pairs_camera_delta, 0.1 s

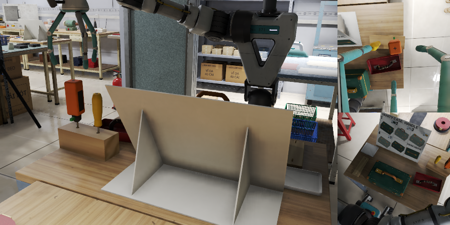R -275 -155 941, -1 95 32, -54 -28 80, 125, tips 0 -70 200, 60 35 200, -60 34 200. Camera 1222, 1 -95 -32

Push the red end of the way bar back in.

position x=+24 y=-18 z=+30 rotation rx=+0.2 ry=+0.1 rz=-0.2 grip=+30 thumb thumb_x=+0 thumb_y=-17 thumb_z=+0 index index_x=+15 index_y=+9 index_z=+0 middle middle_x=-16 middle_y=+9 middle_z=+0
